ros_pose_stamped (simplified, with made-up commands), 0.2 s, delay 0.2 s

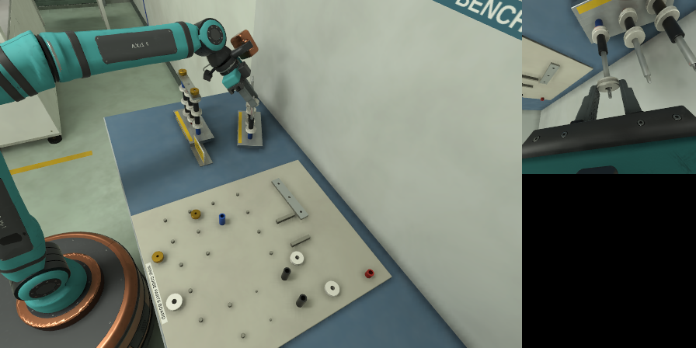R 818 -90 184, 45 -43 -78, 69 72 0, 35. Base. Camera 304 -654 701, 48 45 -75, 76 -64 10
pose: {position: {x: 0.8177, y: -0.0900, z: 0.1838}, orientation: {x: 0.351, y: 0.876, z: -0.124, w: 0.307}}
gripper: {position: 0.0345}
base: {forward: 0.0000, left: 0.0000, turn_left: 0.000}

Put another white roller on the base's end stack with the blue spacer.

pose: {position: {x: 0.8175, y: -0.0903, z: 0.1426}, orientation: {x: 0.351, y: 0.876, z: -0.124, w: 0.307}}
gripper: {position: 0.0002}
base: {forward: -0.0001, left: -0.0002, turn_left: 0.000}
